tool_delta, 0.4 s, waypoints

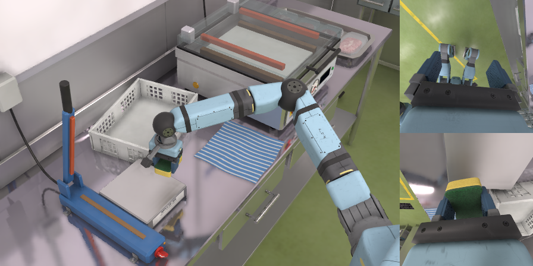R -101 1070 1053, -3 100 1, -93 -3 37, 51. L -30 1001 435, 0 100 0, -15 0 99, 94. Camera 2071, 1 66 75, 100 -1 0

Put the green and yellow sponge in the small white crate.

R448554499496499502495
